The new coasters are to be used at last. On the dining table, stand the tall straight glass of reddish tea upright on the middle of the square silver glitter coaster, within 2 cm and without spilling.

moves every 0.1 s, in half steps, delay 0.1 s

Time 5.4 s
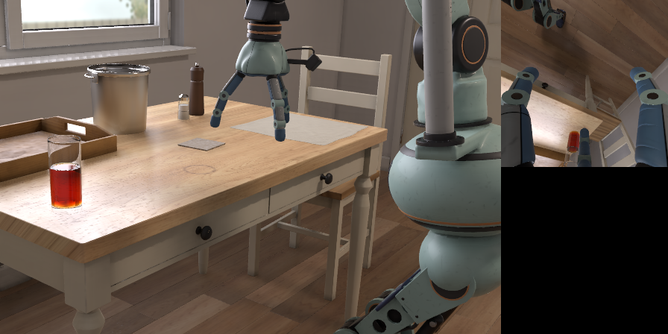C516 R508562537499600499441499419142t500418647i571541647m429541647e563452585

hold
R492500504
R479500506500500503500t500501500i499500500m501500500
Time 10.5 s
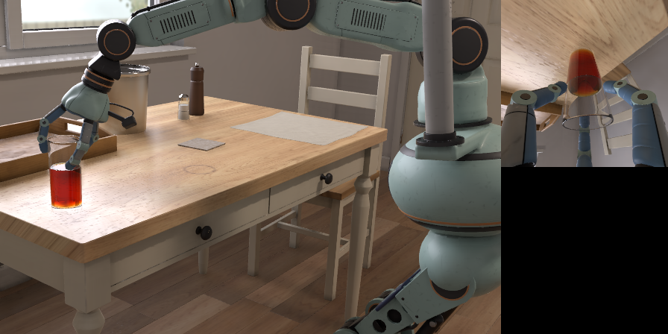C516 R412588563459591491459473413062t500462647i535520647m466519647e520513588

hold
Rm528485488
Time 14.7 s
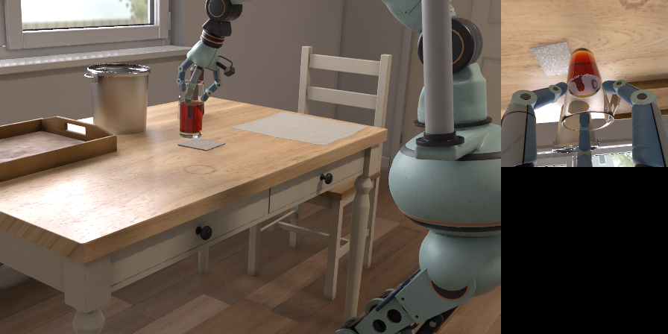C516 R465577687467593518411475462058t500464646i534519646m469518646e549470642

R526526559501512498500
R518524538500508500500
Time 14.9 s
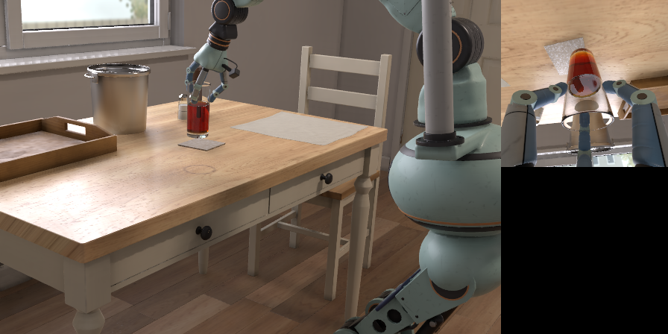C516 R470580698469593520408476468058t500464646i534519646m469518646e549474647

R509516523500506500500
R505506509t501522492i469485487m526486489
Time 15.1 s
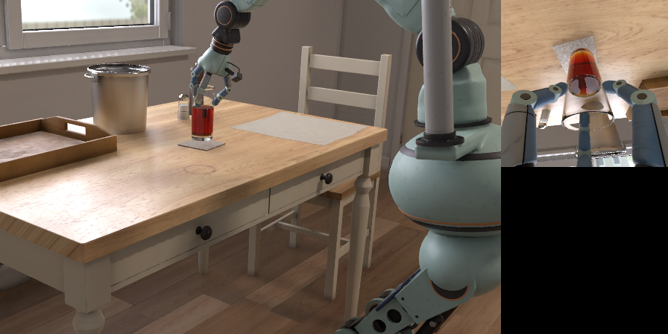C516 R471583702469593521408476470058t500464646i534519646m469518646e549476649

R503500503
R501496498502500501500
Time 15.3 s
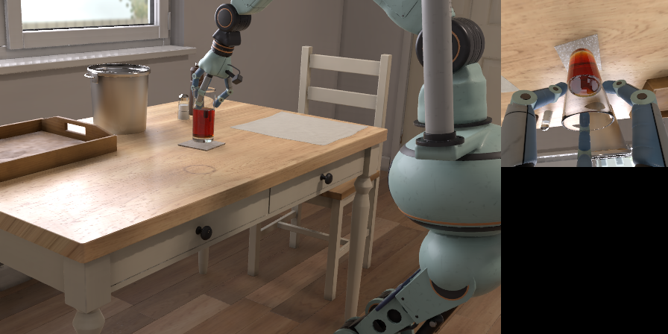C516 R471584703469593521407476471058t500464646i534519646m469518646e549476649

hold
R500496500
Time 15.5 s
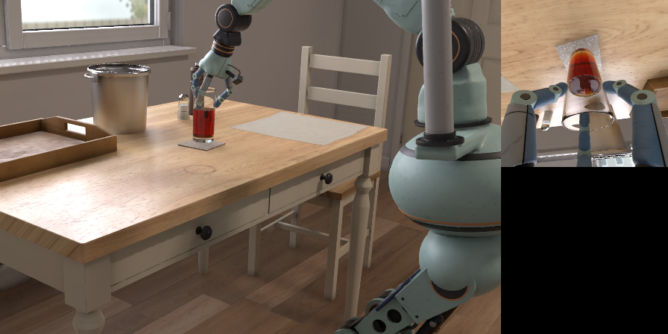C516 R472584703469593521407476471058t500464646i534519646m469518646e549476649

hold
R500500503
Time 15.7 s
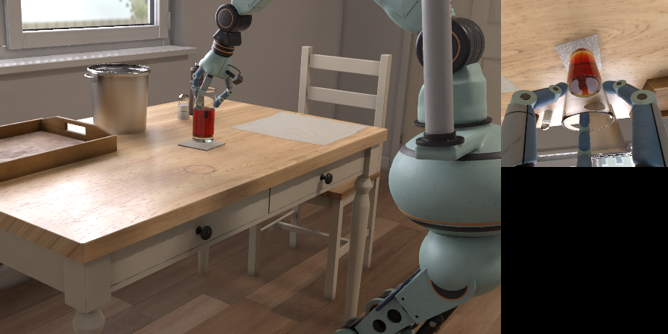C516 R471584703469593522407476471058t500464646i534519646m469518646e549476649

R498502506
R496504507
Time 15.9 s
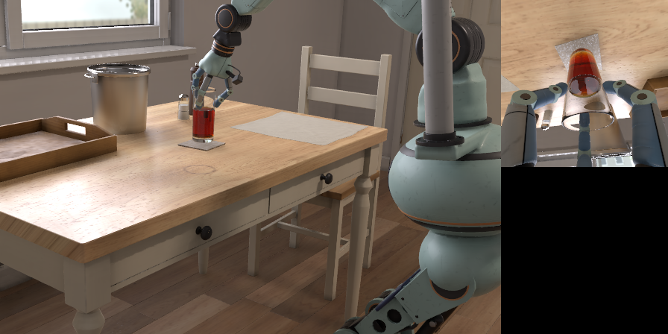C516 R471584703469593522407476471058t500464646i534519646m469518646e549476649

R498504506
R500506503
